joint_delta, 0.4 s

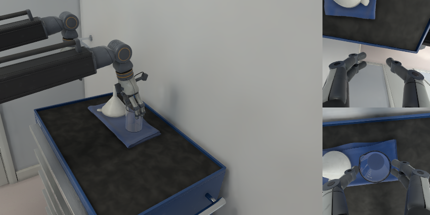R joints 1 99 257 -1 -84 91, 785 -182 102, 26 -1 -96, -3 -100 1, 72, tips 0 -47 145, 12 42 147, -12 41 147. L joints -2 102 216 0 -103 9, 670 148 120, -1 0 -100, -99 -12 1, 45, tips 0 31 146, 12 -30 147, -12 -30 146. Torso joints 682. Camera 325 -891 603, 56 66 -50, 80 -60 10

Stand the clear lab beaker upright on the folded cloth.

R502557455506437494520t500492500i500512500m500512500 L500500500500500500501t500500499i500500500m500499501
